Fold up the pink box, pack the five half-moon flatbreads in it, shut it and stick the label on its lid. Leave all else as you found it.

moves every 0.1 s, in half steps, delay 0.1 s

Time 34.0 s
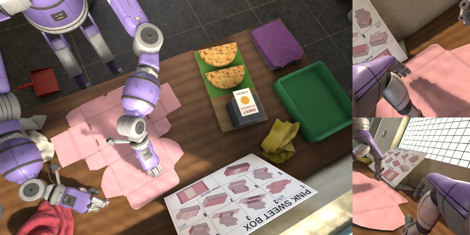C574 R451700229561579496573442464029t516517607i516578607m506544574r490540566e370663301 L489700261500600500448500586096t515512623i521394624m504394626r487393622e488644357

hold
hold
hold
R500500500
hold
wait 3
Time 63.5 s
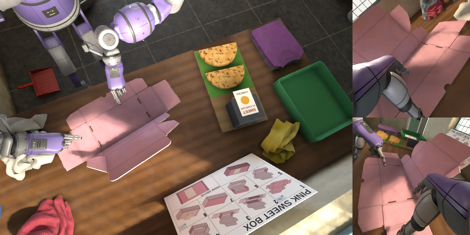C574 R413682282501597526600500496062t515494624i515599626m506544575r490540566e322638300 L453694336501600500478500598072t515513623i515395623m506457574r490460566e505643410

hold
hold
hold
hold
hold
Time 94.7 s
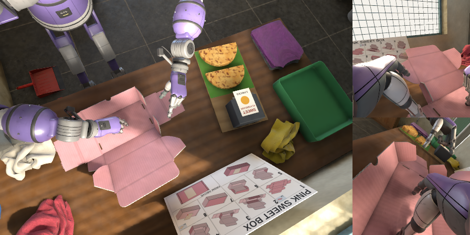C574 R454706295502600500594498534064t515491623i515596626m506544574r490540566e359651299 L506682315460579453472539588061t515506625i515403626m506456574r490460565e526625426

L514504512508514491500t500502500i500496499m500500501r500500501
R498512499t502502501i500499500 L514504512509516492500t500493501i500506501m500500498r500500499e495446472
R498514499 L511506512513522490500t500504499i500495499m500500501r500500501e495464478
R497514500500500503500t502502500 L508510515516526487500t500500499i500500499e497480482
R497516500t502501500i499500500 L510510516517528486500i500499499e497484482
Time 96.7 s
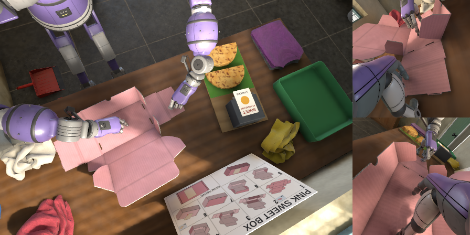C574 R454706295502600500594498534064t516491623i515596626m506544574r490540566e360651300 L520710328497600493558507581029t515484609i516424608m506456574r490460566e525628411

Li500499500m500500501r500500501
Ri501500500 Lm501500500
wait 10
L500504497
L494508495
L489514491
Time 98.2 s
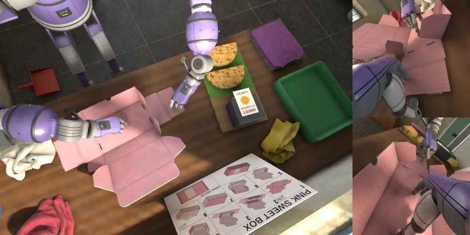C574 R454706295502600500594498534064t516490623i515596626m506544574r490540566e360651300 L519710328497600493558507581029t516483607i516423608m507456574r490460567e525628411

L488510490499500502500
L487508491496500507500
L488504492492500519500
Ri500499500 L490502494487500528500
L491502492484502531500t502498499
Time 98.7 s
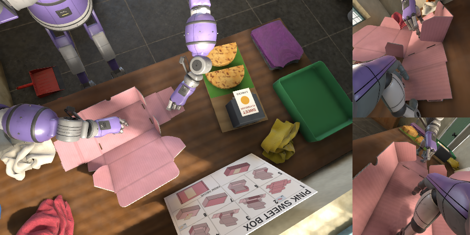C574 R454706295502600500594498534064t516490623i515596626m506544574r490540566e360651300 L517710326489599489557515581031t514485607i516423608m507456574r490460567e525632412

L488502492481502534500
L487500491480500536500t503496499
Ri501499501 L485498490480500536500
L482492487480500536500t505495498
Ri501499501 L480486486481500534500t506494498
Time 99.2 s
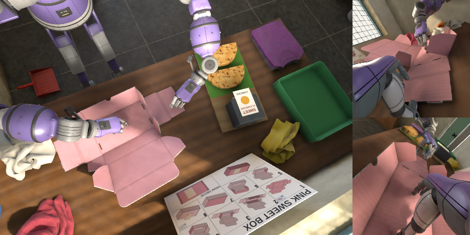C574 R454706295503600500594497534065t516489622i515595626m506544574r490540566e359651300 L516706326462589474549543576033t513487608i516423608m507456574r490460567e524641414

R496532502 L479480485481500531500t507493497
Ri501504499 L475476484485500527500
Ri502507499 L472476484489500522500t506495498
Ri502506499 L488480490493498515500t499502501
Ri502506499 L497488495t497503501
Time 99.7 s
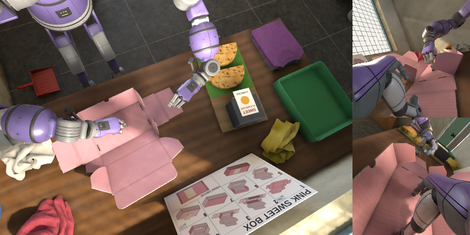C574 R453706295503600500594497533062t518491623i515593627m506544574r490540566e359651300 L511699323444574464537562569025t520480605i516423608m507456574r490460567e523646413

Ri502507499 Lt497503501
Ri502508498
hold
Ri502508498 Lt499501500
hold
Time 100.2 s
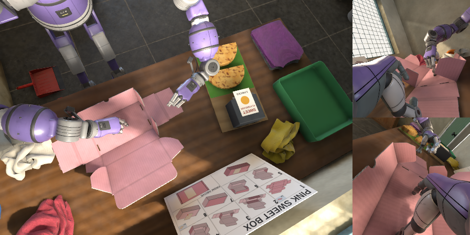C574 R453706295502600500594498533066t517490623i516598625m506544574r490540566e359651299 L511698323442573463536563569029t516483607i516423608m507456574r490460567e523646414

Ri502504499
hold
Ri501502500
Ri501501500
Ri501500500
Ri501500500
Ri501499501
Ri501498501
Ri501497501
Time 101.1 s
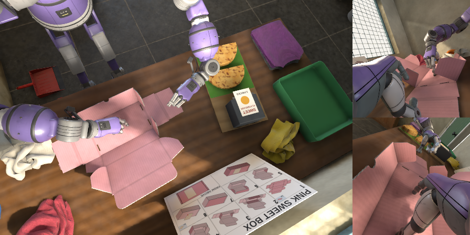C574 R454706295502600500594498533066t518490622i515598626m506544574r490540566e360651299 L511698323442573463536563569029t516483607i516423608m507456574r490460567e523646413

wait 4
Ri501497501
hold
R493504499i501496501 L508504507501500498500
R488466492 L518506518502500494500
R500444469500496503500t500500501 L522506527504500493500
R520446443499490502500t497498500i500505499 L518508531505500491500
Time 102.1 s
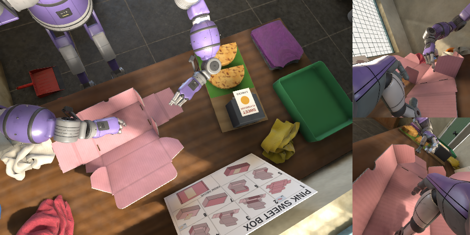C574 R453700292500600500594500534063t519491623i516594627m506544574r490540566e360648299 L514699326445575464538561570029t516483607i516423608m507456574r490460567e524645416

R536470428499486502500t497497500i499510498 L513516527505500491500
R545482420500484500500i499510498 L510522522506500490500
R543490429500486500500i499506498 L507524516506500490500
R536492439500488500500t499500500 L502520513505500491500
R530494447497490500500 L499518510505500491500
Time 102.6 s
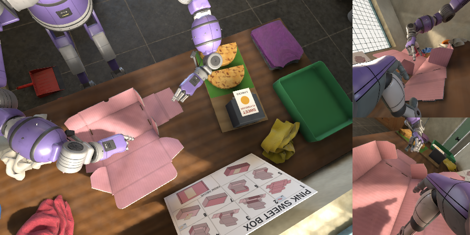C574 R463695273500600501588500547070t516488623i515603625m506544574r490540566e383644300 L516705332452582468543553573029t516483607i516423608m507456574r490460567e524643420

R518506470497494500500 L500510506
R506518490
R501522496
R501520496 Lt501503501
R504518493 Lt501504501
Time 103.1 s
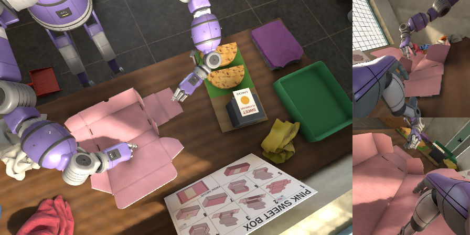C574 R465698269500600500587500549070t515488623i515602625m506544574r490540566e392643303 L517705333455584469544551574027t516481607i516423608m507456574r490460567e524643420

R508518488
R509518487 Lt500505500
R508518491e572484533
R504512495e550486527
L500508503
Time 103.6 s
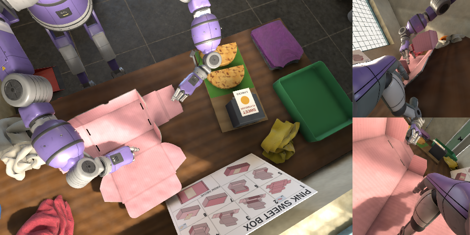C574 R467703266500600500587500549070t515488623i515602625m506544574r490540566e406641309 L517705333455584469544551574029t516483607i516423608m507456574r490460567e524643420

hold
hold
Lt500504499
hold
R500500500
hold
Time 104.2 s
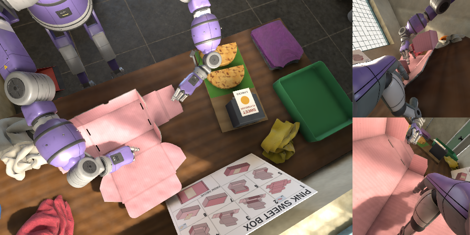C574 R467702266500600500587500549070t515488623i515603625m506544574r490540566e406641309 L517705333455584469544551574029t516483607i516423608m507456574r490460567e524643420

Lt499504499
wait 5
R500500500
Re506498502
Lt500505498
hold
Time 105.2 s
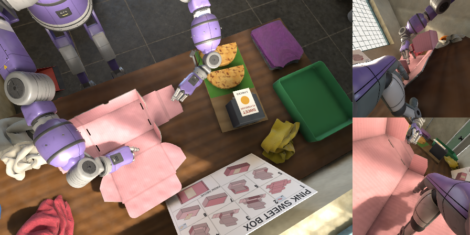C574 R466702266500600500587500549070t515488623i515603625m506544574r490540566e406640310 L517705333455584469544551574029t516483607i516423608m507456574r490460567e524643420

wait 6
Lt500503498
L498508499
L491506479499500504500
L481506457496500507500t499503498
L469504450495500509500
R501500498e493504496 L463504460494500510500t499501498
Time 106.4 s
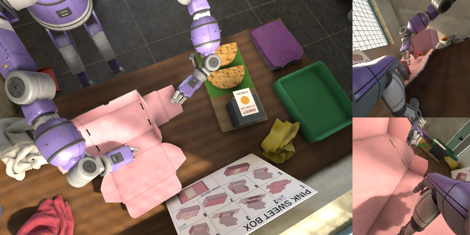C574 R467702266500600500587500549070t515488623i515603624m506544574r490540566e406640310 L514705327453582469543553573031t516485607i516423608m507456574r490460567e524644415

R499488502e454518477 L471504475
R495474509e428524464 Lt499501497
R490470515
R488470516
R484482528502504501500 Lt500502498
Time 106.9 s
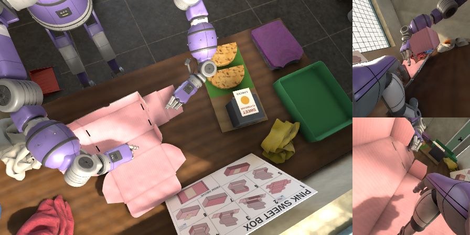C574 R465697268500600499587501549070t515488623i515604624m506544574r490540566e392645303 L510704323450580467541555572029t516484607i516423608m507456574r490460567e523645413

R477496546502508501500
R467504556501510498500 Lt500502498
R462508562501512498500
R462510565501514498500e415520495
R464510567501514498500e423512500
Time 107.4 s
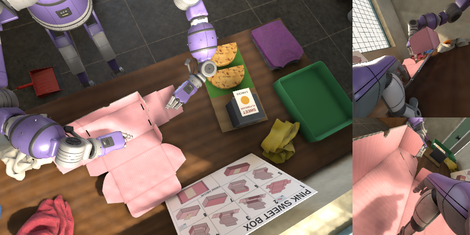C574 R457696282499600499591501541070t515488623i515604624m506544574r490540566e368652300 L510704323450580467541555572029t516483607i516423608m507456574r490460567e523646414

R466520561503510500500
R478538541503506500500
R488548524503504500500
R495540509
R499534502500500500500
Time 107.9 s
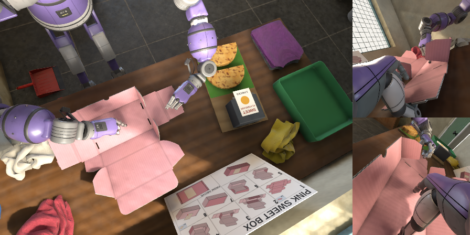C574 R451705294500600500594500533070t515488623i515604624m506544574r490540566e358657302 L510704323450580467541555572029t516483607i516423608m507456574r490460567e523645413

R500530500
R500528500i500502499
hold
Ri500503499
Ri500504499 Lt501503499
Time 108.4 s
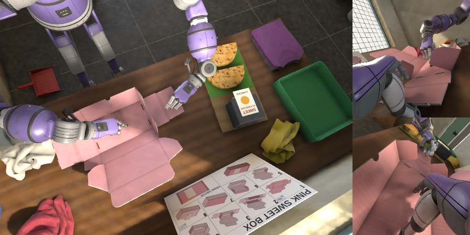C574 R451707294501600500594499533073t515486622i515604624m506544574r490540566e358658303 L510704323450580467541556572029t515483606i516423608m507456574r490460567e523646413

Rt500503501i500505498
Rt500504501 Lt502503499
hold
Ri501505498
Rt501505501
hold
Rt500505501i500505498
Rt500505501i500505498
Rt500505501i500505498 Lt502502498
L498508499499500502500
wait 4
Rt499505501
hold
Ri499504498 Lt501503499
hold
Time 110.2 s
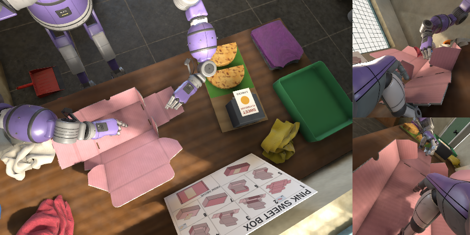C574 R451707294500600499594500533072t515487622i515606624m506544574r490540566e358658302 L510704323450580467542556572029t516483607i516423608m507456574r490460567e523646413

L500502497498502506500
L500488494494506513500
L502474489490508518500
L500464482490506518500t500501498
L491460479493502515500t499501498
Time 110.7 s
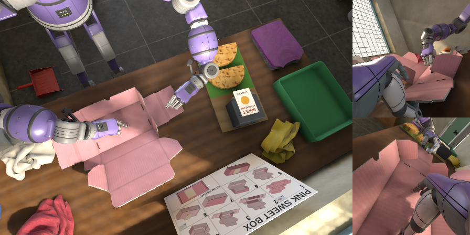C574 R451707294500600499594500533072t515487622i515605624m506544574r490540566e358658302 L509699321440572465539564566030t517485607i516423608m507456574r490460567e522648410

L477454478495500512500
L467448477496500507500t499501498
L460448476
Ri500505498 L454452477
L450456473t500500498
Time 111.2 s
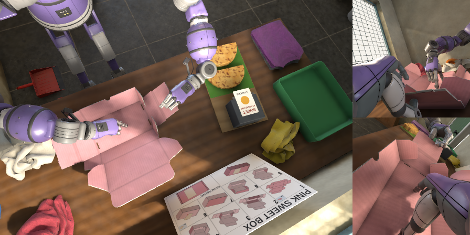C574 R451707294500600499594500533072t515487622i515605624m506544574r490540566e358658302 L500685316437568463536568564030t515485607i516423608m507456574r490459566e523643412

L448462471r500501500
L447468470504498498500
L444472467505498494500t502498497r500502499
Ri500504498 L442482466506498490500t503496497
Rt498505501 L457490474506498490500t504495496
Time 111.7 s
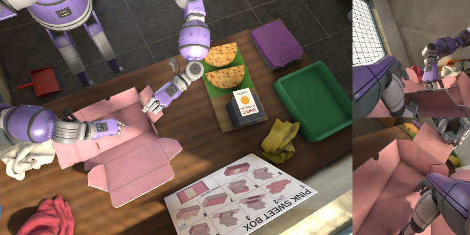C574 R451707294500600499594500533073t515487622i515606623m506544574r490540566e358658302 L485678308441573466540563566034t513488608i516423608m507456574r490458568e524639408

L503490497504498495500t505495496
L539482515503498500500e507474516
Ri500505498 L548466518505498497500t506495495r501502497e507466522
Ri501505498 L538450514508496491500r501502497e507458519
Ri501504498 L521446510510498485500t501500498r500500499
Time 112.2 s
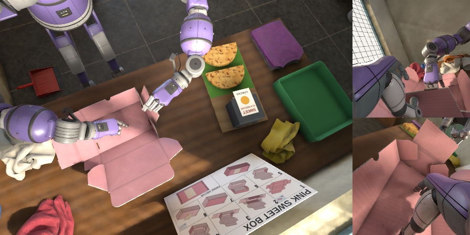C574 R451707294500600499594500533074t515487622i515607623m506544574r490540566e358658302 L491671311447579468544557569027t518481606i516423608m507456574r490460565e525631411

Ri501503498 L507450504509500487500t499502499
Ri501502499 L504474498505500491500t498502501r500499501
L503496497
Lt498502501r500500501
hold
hold
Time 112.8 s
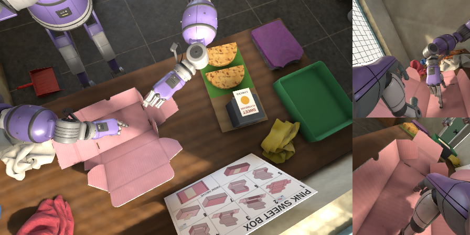C574 R451707294500600499594501533073t515487622i515607623m506544574r490540566e359658302 L492665312453583471548551571029t516484607i516423608m507456574r490460566e525624412

hold
hold
Ri501503498
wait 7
Lt501502505i500495507m499500506
Ri501504498 Lt503511513i502486515m498495525
Lt500520516i503477516m498471545
Ri502504498 Lt497523511i506481510m501448543
Ri502504498 Lt498517504m502443526
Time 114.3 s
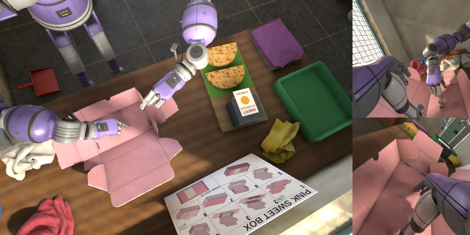C574 R451707294500600499594501533073t515487622i515607623m506544574r490540566e359658302 L492665312453583471548551571072t516503624i520397625m506434618r490460566e525624412

Lt499509500i502498500
Lt500504499i502497499m500482500
Ri501504498
Ri501504498
hold
hold
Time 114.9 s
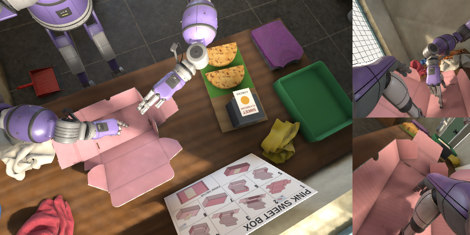C574 R451707294499600499595501533074t515487622i515608623m506544574r490540566e359658302 L492665312453583471548551571096t515512623i523394624m506393626r490460566e525624412

hold
hold
hold
hold
Ri501505498
hold
hold
Ri501504498
Ri501503498
Rt498505501
Ri501503498
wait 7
R499482507503502500500 L497502497502502494500
R499436510503506500500e489470488 L491502498503506487500
R495402503506512500500t500501500i500502499e485454484 L487500500503508484500
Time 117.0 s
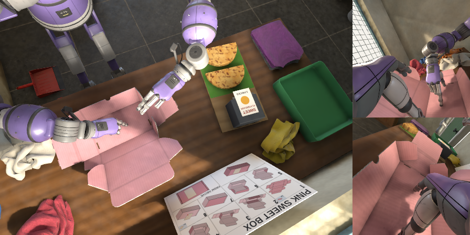C574 R451701295499600500595501531069t513491623i516607623m506544574r490540566e357655301 L491665311456586473552548571096t515512623i523394624m506393626r490460566e525623411

R480398496513518503500t501497500i499499500e479456487 L487500502503508484500
R468406485519522503500t502496500e474460491 L487502500503506484500
R461418475523524504500 L489504498504506483500
R459440470524526502500i500502499 L486504498504508483500
R462466470523528501500 L484504497505508485500
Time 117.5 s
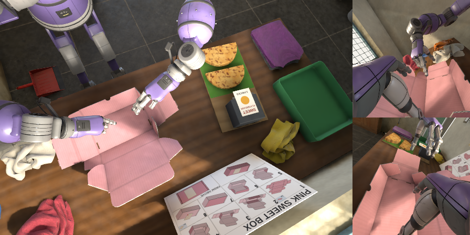C574 R442678291499599517599500510070t515488623i515602625m506544574r490540566e350645299 L488666311468592479563537568096t515512623i523394624m506393626r490460566e524618408

R462484467521530500500 L484502497505508485500
R465494467521530500500 L484504497503506484500
R465498470518528500500 L480506496505506485500
R464498469518530500500 L478508495506508484500
R464500469520530498500 L472510489507508485500
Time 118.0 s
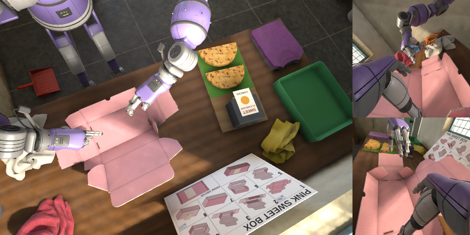C574 R433675283506593535598500482070t515488623i515601625m506544574r490540566e341645301 L484667311481597485572524565096t515512623i523394624m506393626r490460566e522612402

R462500470520530498500 L466514487507506485500
R461502469518530500500 L459516483510506485500
R464502469518528500500e470492511 L456516481510506488500
R465502467520530498500 L454520477510506488500
R468506470520530498500 L456522478509504487500
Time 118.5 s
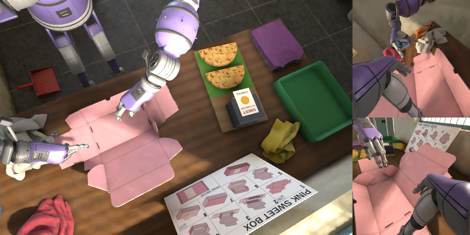C574 R423675275519586548589505456070t515488623i515601625m506544574r490540566e332644304 L473672306492600495578509562096t515512623i523394624m506393626r490460566e516606390

R471512475518532500500 L460528482508504488500
R477514478517532499500 L466534487508504491500
R484516479515530497500 L478544492
R487520481515530497500 L488548495503502497500
R490520484515532497500 L497552500
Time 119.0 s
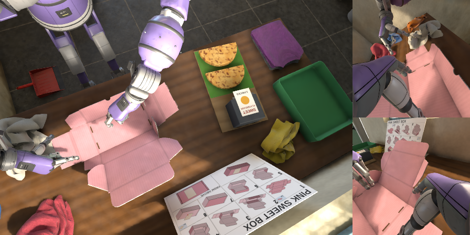C574 R418678269536577554573513433070t515488623i515601625m506544574r490540566e326645308 L466682303500600501580500560096t515512623i523394624m506393626r490460566e510606379

R492522485515532497500 L500552500
R493524484515532497500 L502552501
R492526485517532496500 L503552500
R493526486517532496500 L503552500
R493526486514530499500 L500550500
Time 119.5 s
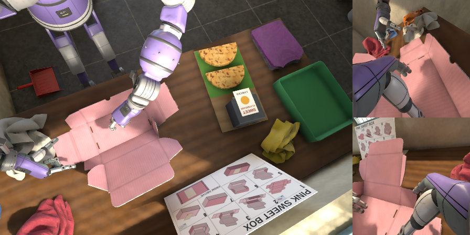C574 R417684265554567551550523417070t515488623i515601625m506544574r490540566e322646311 L466696303500600501580499560096t515512623i523394624m506393626r490460566e511614376

R497532492508518499500 L500548500
R500538497e502506501 L500548500
R501540498 L502548501
R500536497 L502544501
R500524500 L502536504
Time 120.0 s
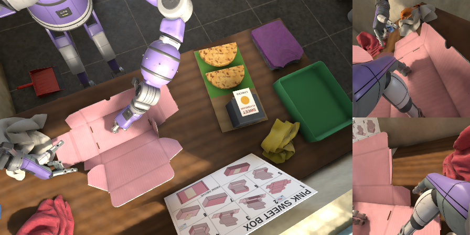C574 R416694264558565549544526414070t515488623i515601625m506544574r490540566e323648311 L466706303499600498580502560096t515513623i523394624m507394624r490460566e510622375

L502532504
hold
hold
Lt500498500m498499502
Lt500498501m498499503
R501502493 Lt500497501
